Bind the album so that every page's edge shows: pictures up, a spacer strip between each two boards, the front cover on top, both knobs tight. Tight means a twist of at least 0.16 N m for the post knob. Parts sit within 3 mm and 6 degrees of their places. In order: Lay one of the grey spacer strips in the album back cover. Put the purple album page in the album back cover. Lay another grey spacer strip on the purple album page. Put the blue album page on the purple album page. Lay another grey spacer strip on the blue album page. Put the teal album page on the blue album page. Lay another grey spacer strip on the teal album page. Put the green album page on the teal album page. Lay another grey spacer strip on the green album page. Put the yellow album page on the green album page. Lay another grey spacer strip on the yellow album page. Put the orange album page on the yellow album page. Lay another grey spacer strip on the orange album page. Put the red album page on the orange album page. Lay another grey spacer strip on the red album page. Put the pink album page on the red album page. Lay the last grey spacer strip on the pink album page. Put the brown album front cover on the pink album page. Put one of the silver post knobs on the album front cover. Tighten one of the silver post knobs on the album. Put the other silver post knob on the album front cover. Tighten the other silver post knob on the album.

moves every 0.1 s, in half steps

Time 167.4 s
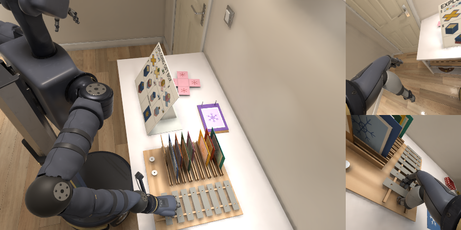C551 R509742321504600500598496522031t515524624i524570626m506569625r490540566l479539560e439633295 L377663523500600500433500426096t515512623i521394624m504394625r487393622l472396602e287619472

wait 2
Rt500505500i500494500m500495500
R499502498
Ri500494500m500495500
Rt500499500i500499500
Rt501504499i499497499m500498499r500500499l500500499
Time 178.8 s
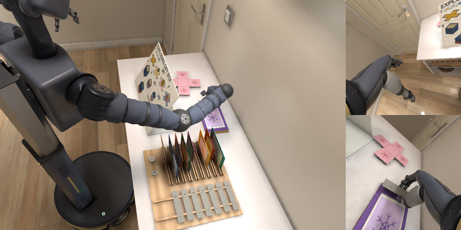C551 R569736468500600504486496599022t515527624i524564626m507564625r490543556l478541551e519681389 L377663523500600500433500426096t515512623i521394624m504394625r487393622l472396602e287619472

R500504500
hold
R498502501
hold
R500500500
hold
Rt502509498i499496499m499496498
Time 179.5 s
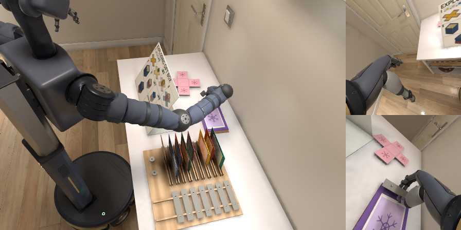C551 R569737468500600504486496599022t515527624i524564626m507564625r490543556l478541551e519682389 L377663523500600500433500426096t515512623i521394624m504394625r487393622l472396602e287619472

R500504500
R498510501
R498516501
R500518500
R500516500
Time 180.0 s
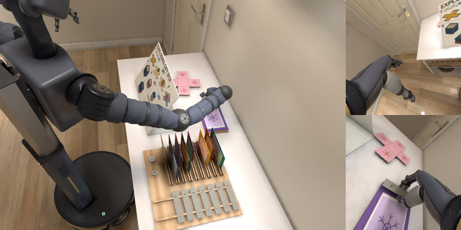C551 R569740468500600504486496599022t516527624i524564626m506564625r490543556l478541551e519682390 L377663523500600500433500426096t515512623i521394624m504394625r487393622l472396602e287619472

R500512500
R500508500
hold
hold
Rt500509498
Rt500507498i500497499m500497499
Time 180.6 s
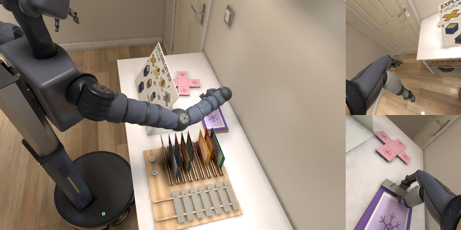C551 R569742468500600504486496599022t515527624i524564626m506564625r490543556l478541551e518683391 L377663523500600500433500426096t515512623i521394624m504394625r487393622l472396602e287619472

Rt500502500i500499500m500499500
Rt500499500i500501500m500501500
Rt501498500i500502500m500502500
Rt501497500i500504500m500504500
Rt500496500i500505500m500504500
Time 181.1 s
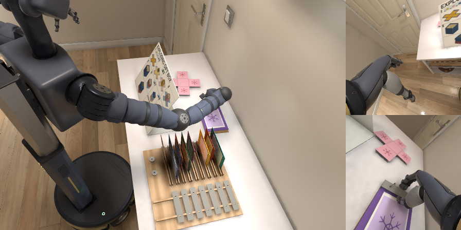C551 R569742469500600504486496599028t516524624i524567626m506567625r490543556l478541551e518683391 L377663523500600500433500426096t515512623i521394624m504394625r487393622l472396602e287619472

Rt500497500i500505500m500504500r500499501l500499501
Rt500499500r500499502l501497503
Rr500498506l500498505
Rr500499504
Rr500499507l500500503
